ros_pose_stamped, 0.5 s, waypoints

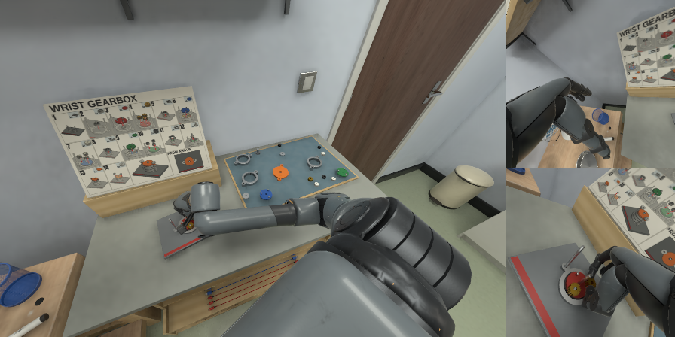R 506 -74 38, 5 0 -100, 96 29 5, 5, tips 17 30 108, 25 59 109, 6 45 64, -14 43 56. L 480 218 432, 0 0 -100, -92 -40 0, 96, tips 17 13 122, 29 -106 123, 6 -107 125, -18 -107 121. Base. Head -38 45. Camera 114 -50 601, 55 -44 -71, -62 -78 0
right_pose: {position: {x: 0.5056, y: -0.0745, z: 0.0379}, orientation: {x: 0.596, y: 0.802, z: 0.015, w: 0.018}}
right_gripper: {position: 0.0054}
right_thumb: {thumb_x: 0.0171, thumb_y: 0.0300, thumb_z: 0.1077}
right_index: {index_x: 0.0251, index_y: 0.0593, index_z: 0.1091}
right_middle: {middle_x: 0.0056, middle_y: 0.0446, middle_z: 0.0635}
right_ring: {ring_x: -0.0136, ring_y: 0.0427, ring_z: 0.0563}
left_pose: {position: {x: 0.4798, y: 0.2179, z: 0.4320}, orientation: {x: 0.835, y: -0.550, z: -0.001, w: 0.001}}
left_gripper: {position: 0.0960}
left_thumb: {thumb_x: 0.0169, thumb_y: 0.0126, thumb_z: 0.1220}
left_index: {index_x: 0.0291, index_y: -0.1060, index_z: 0.1235}
left_middle: {middle_x: 0.0056, middle_y: -0.1069, middle_z: 0.1246}
left_ring: {ring_x: -0.0180, ring_y: -0.1070, ring_z: 0.1210}
base: {forward: 0.0000, left: 0.0000, turn_left: 0.000}
head: {pan: -0.671, tilt: 0.786}

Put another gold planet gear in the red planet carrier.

right_pose: {position: {x: 0.5054, y: -0.0749, z: 0.0312}, orientation: {x: 0.596, y: 0.802, z: 0.015, w: 0.017}}
right_gripper: {position: 0.0000}
right_thumb: {thumb_x: 0.0183, thumb_y: 0.0345, thumb_z: 0.1064}
right_index: {index_x: 0.0251, index_y: 0.0543, index_z: 0.1062}
right_middle: {middle_x: 0.0056, middle_y: 0.0446, middle_z: 0.0634}
right_ring: {ring_x: -0.0134, ring_y: 0.0421, ring_z: 0.0568}
left_pose: {position: {x: 0.4798, y: 0.2179, z: 0.4319}, orientation: {x: 0.835, y: -0.551, z: -0.001, w: 0.001}}
